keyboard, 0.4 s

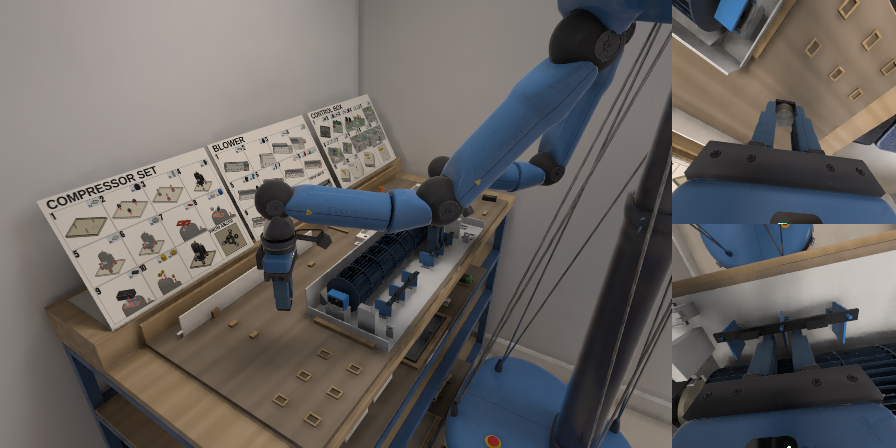R 274 612 1045, 0 100 0, -57 0 -82, 24. L -119 536 702, 0 100 0, -8 0 -100, 25. Base. Camera 666, -1 46 89, 100 2 0

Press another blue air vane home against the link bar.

R> r11 L> x25
